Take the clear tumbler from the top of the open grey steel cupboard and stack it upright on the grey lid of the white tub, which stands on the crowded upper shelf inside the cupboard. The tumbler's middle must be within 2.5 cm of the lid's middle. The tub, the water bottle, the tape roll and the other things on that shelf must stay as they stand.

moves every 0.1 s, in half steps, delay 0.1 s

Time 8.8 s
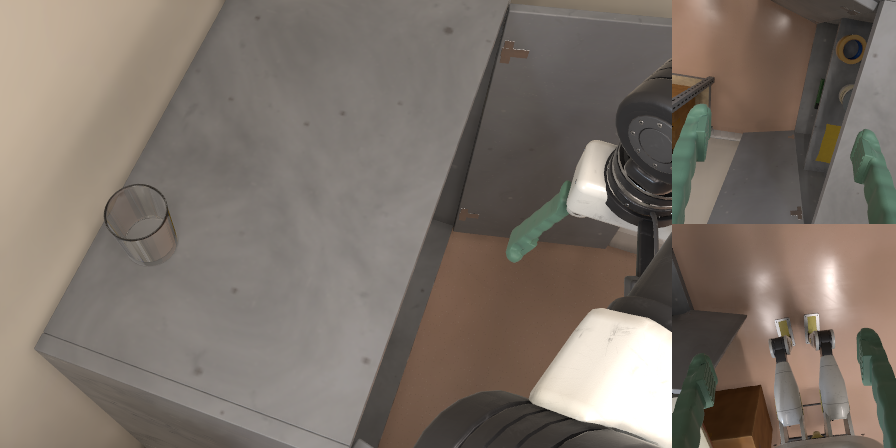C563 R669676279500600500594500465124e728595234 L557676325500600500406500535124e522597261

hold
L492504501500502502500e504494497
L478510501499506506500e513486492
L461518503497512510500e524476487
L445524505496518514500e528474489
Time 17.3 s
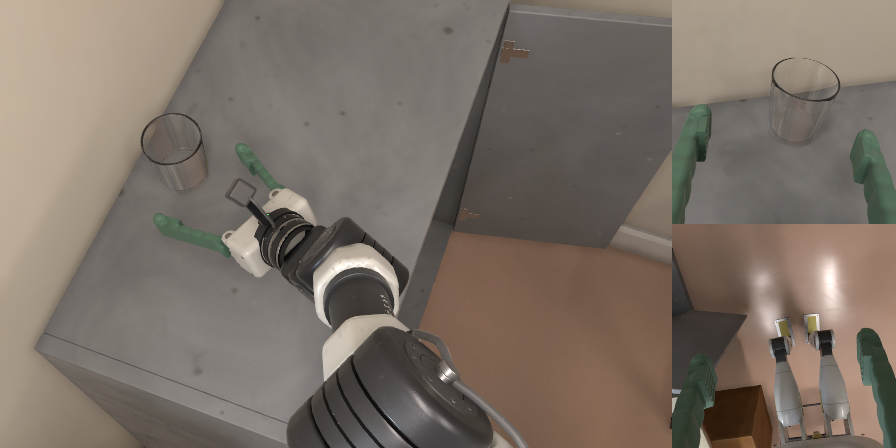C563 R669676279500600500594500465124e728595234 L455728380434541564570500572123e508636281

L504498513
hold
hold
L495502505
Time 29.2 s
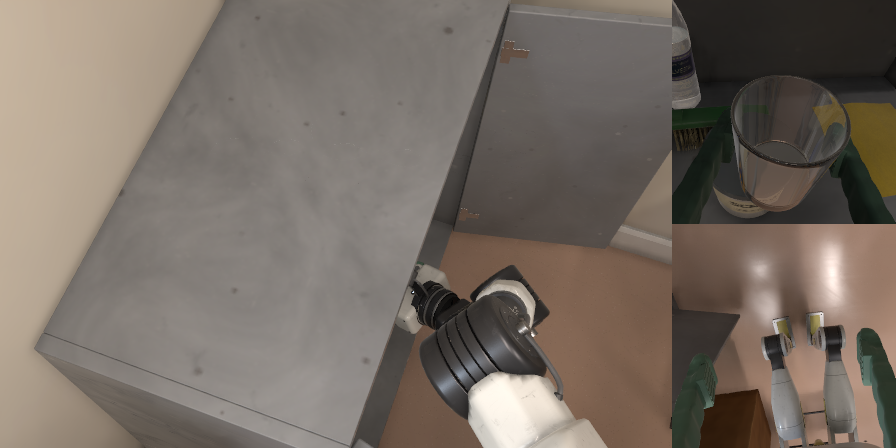C563 R670725282497600494594501465124e735645250 L498811386428540556561500579075e536711315

L454504498500484500500
L466504500500484500500
L476504501500488500500
L488502501500492500500
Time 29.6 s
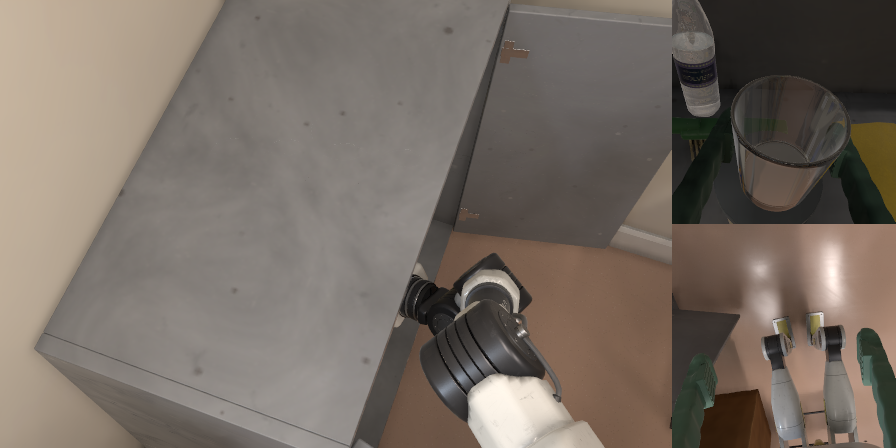C563 R670725282497600494594501465124e735645250 L490812386422541547552500586075e537715315

hold
hold
hold
hold
L498502500
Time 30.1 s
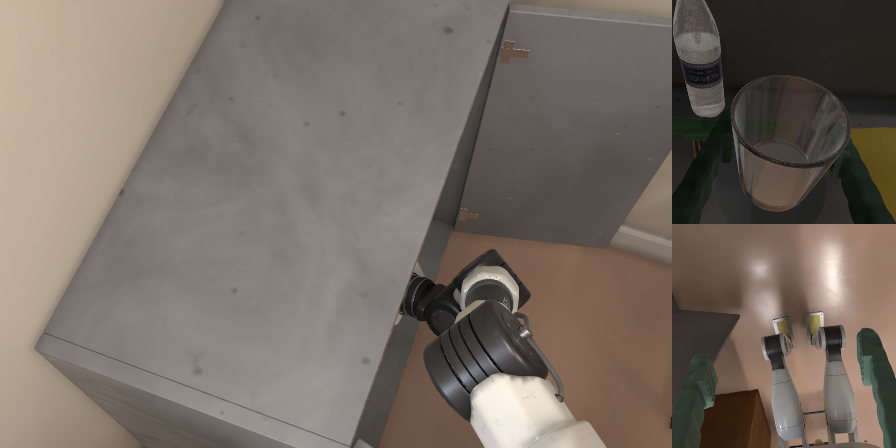C563 R670725282497600494594501465124e735645250 L490812386421541546551500586075e538715315

L496506500
L496508500
L496508498
hold
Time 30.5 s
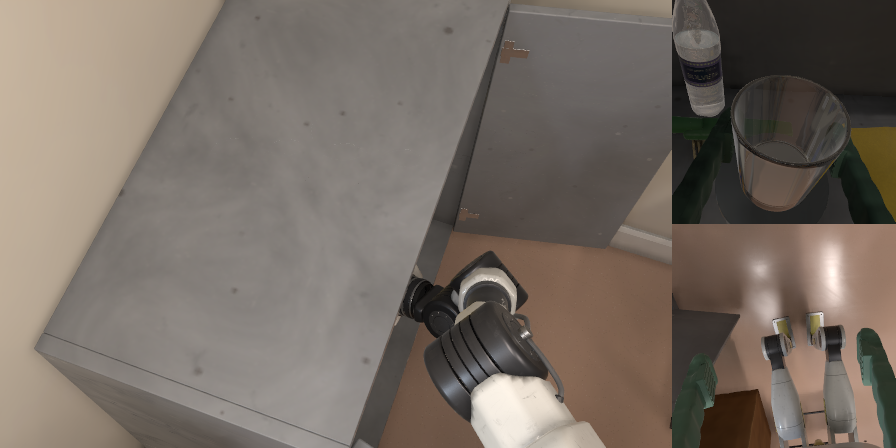C563 R670725282497600494594501465124e735645250 L489814386421540546551500586075e538717315

L498502500
L500502500
L502502500
L502502500
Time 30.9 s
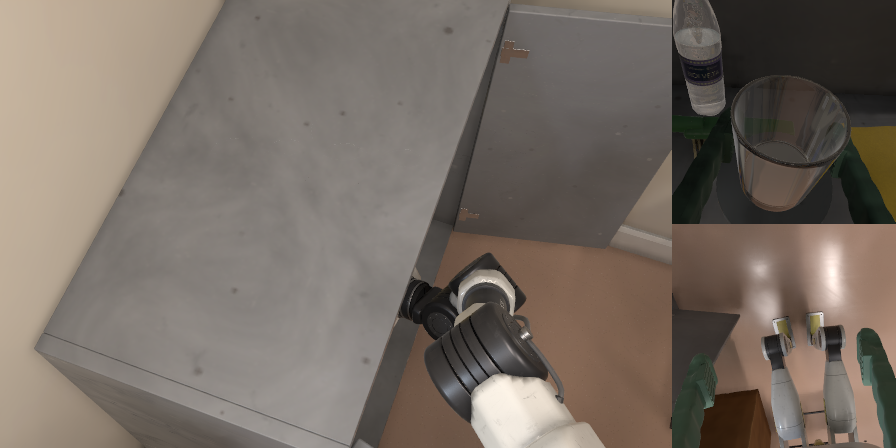C563 R670725282497600494594501465124e735645250 L489814386421541546551500586075e538717315

L500502500
L500502500
L500502500
L500502498
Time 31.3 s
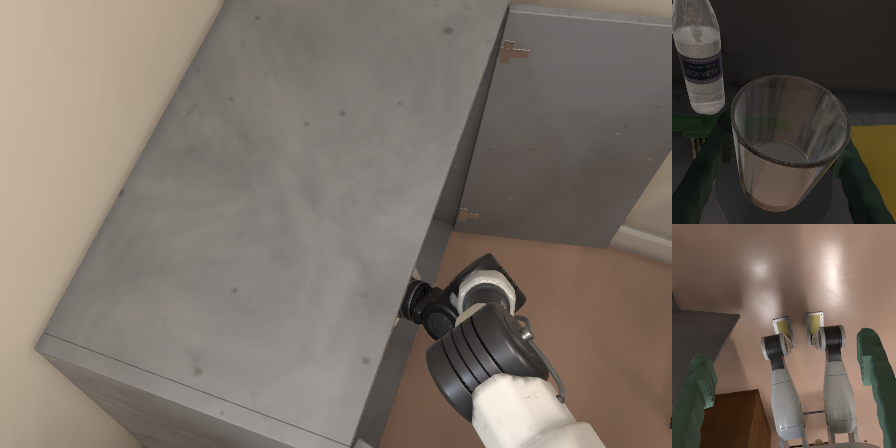C563 R670725282497600494594501465124e735645250 L489815386421541546551500586075e539718315

L500502498
L500502500
L500502500
L500502500
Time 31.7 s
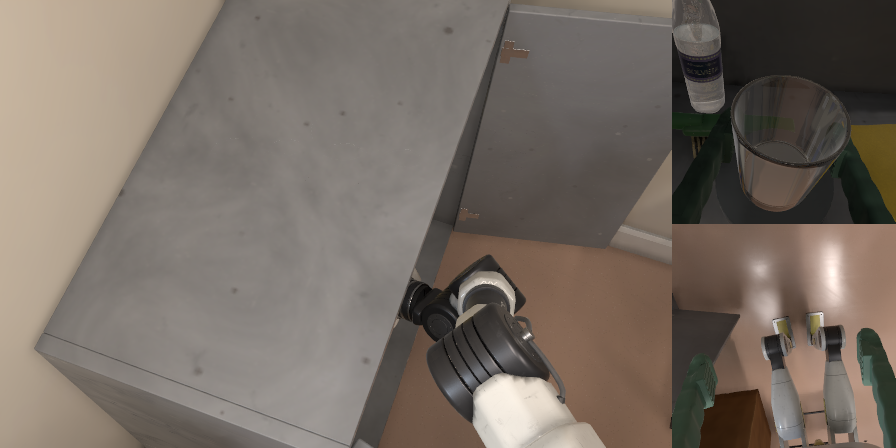C563 R670725282497600494594501465124e735645250 L489816386421541546551500586075e539718315

L500502500
L500502500
L500502498
L500498500
hold
L500500500
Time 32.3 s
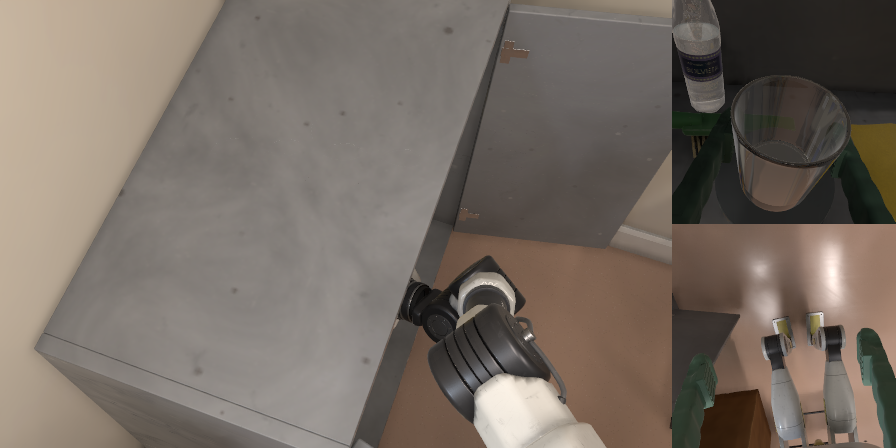C563 R671725282497600494594501465124e735645250 L489816386421541546551500586075e539719316

hold
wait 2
L500500500500500500540
L500500500500500500540
L500500498500500500540
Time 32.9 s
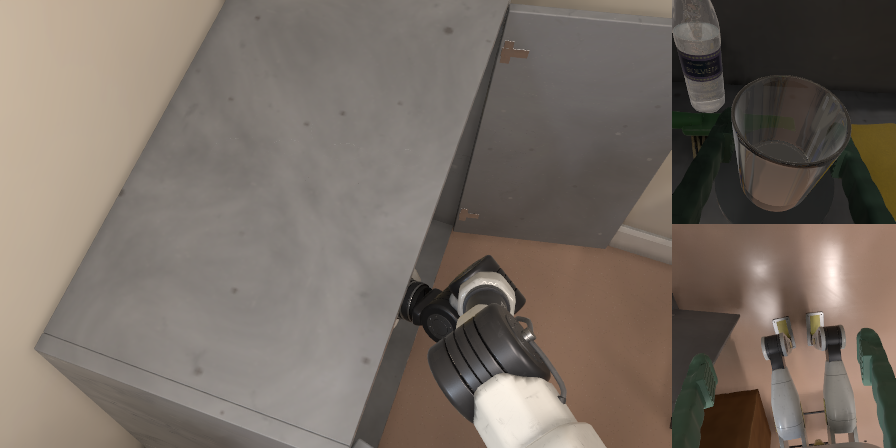C563 R671725282497600494594501465124e735645250 L489816386421541546551500586090e539719316

L500500498500500500533
L500500500
hold
hold
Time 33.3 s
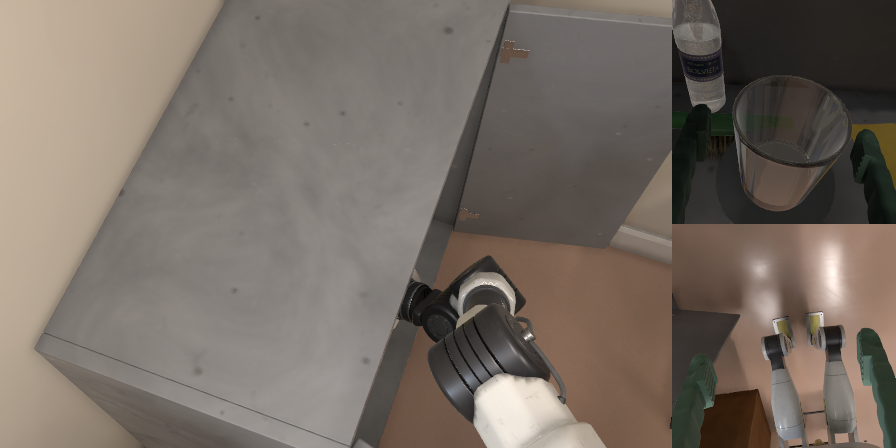C563 R671725282497600494594501465124e735645250 L489816386421541546551500586123e539719316

hold
L509498495
L522496489
L534496482
L541496475
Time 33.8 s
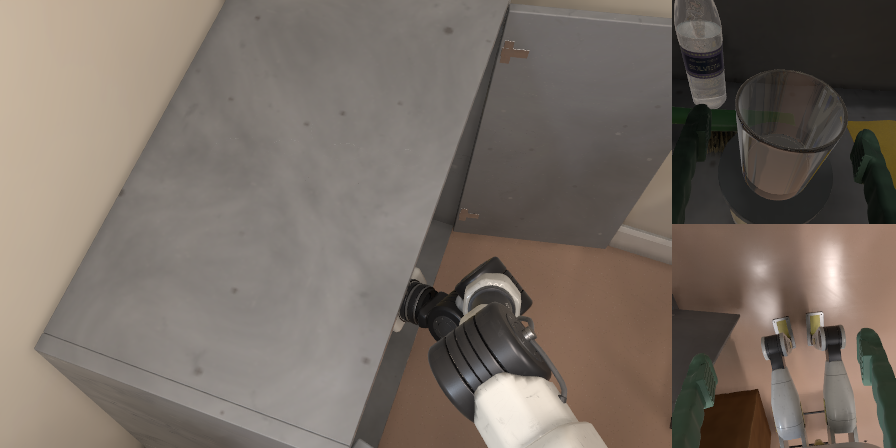C563 R671725282497600494594501465124e735645250 L493816384421541547551500586123e540718316

L550494472
L556492473500502500500
L560492473500508500500
L562492473500514502500
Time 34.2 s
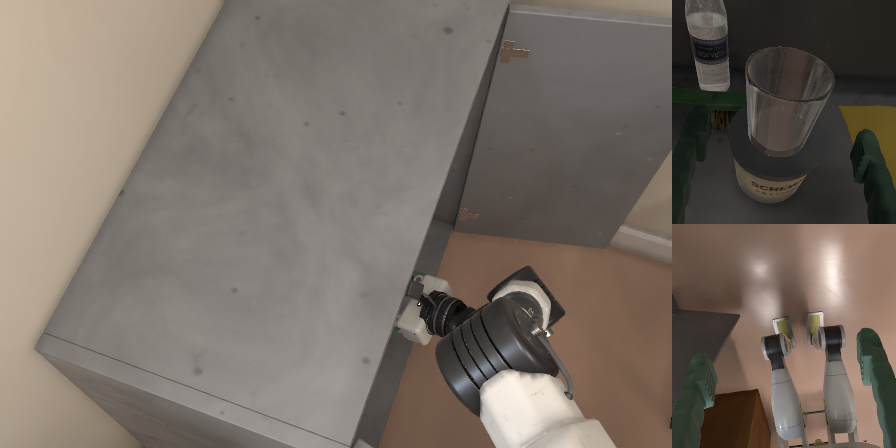C563 R671725282497600494594501465124e735645250 L505814378423541549553499584123e541716317

L561490477500518502500
L561490479500522500500
L563490482500522500500e517486508
L562488484500522500500
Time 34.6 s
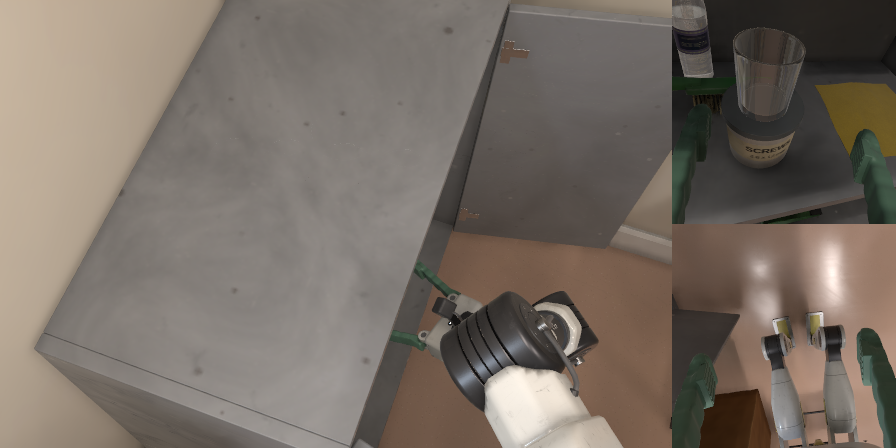C563 R671725282497600494593501465124e735645250 L518812373432541560566499575123e543714318

L564486488500522502500e531490512
L564488490500520502500e538490515
L559488493500518500500e541490513
L553486496500516500500e543486513
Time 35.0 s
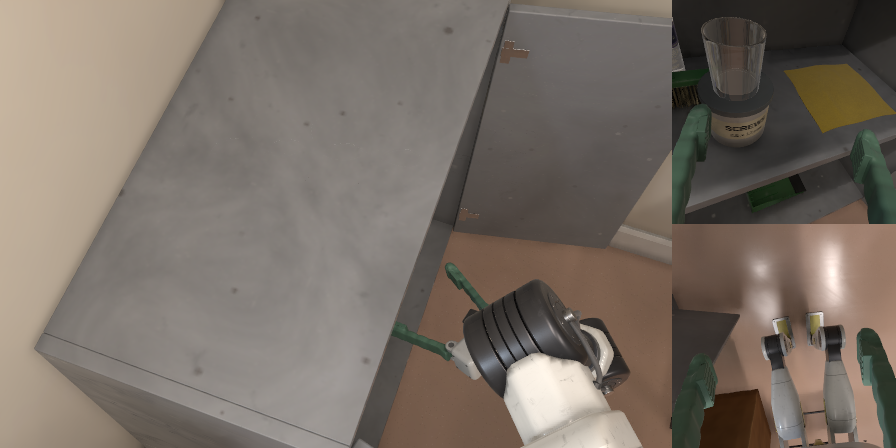C563 R671725282497600494594501465124e735645250 L532809371442541570577500564123e550711321

L543488497500514500500e541486513
L530490500500510500500
L514496500e520494504
hold
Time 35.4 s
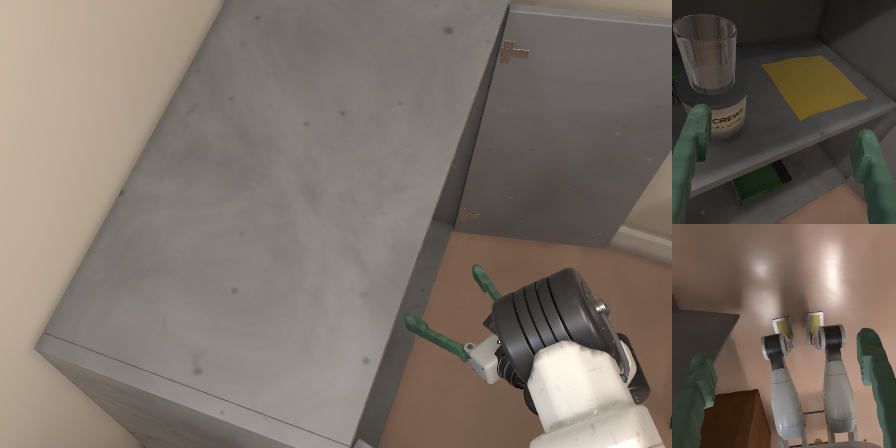C563 R671725282497600494593501465124e735646250 L539807371447541574582500558123e556708323

hold
hold
hold
hold
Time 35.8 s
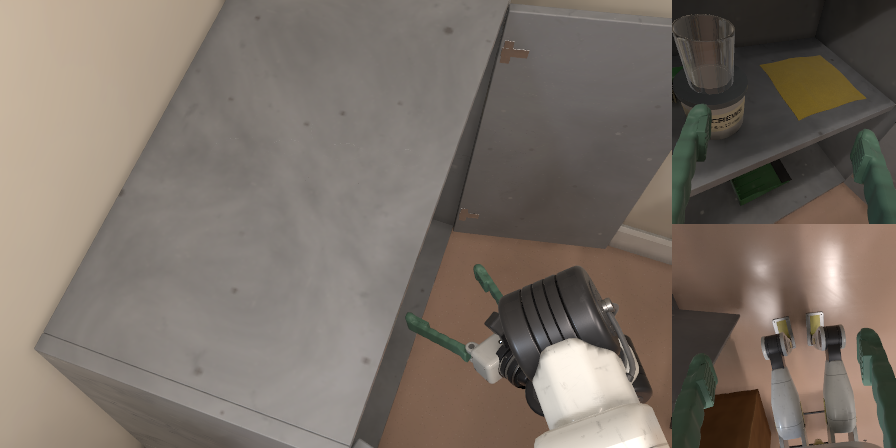C563 R671725282497600494594501465124e735646250 L539807371447541574581500558123e557708323

hold
hold
hold
hold
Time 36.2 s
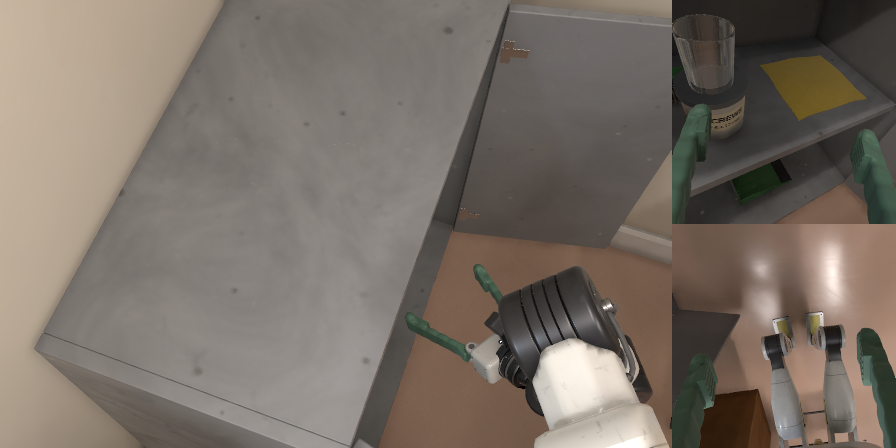C563 R671725282497600494594501465124e735646250 L539807371447541574581500558123e557708323

done
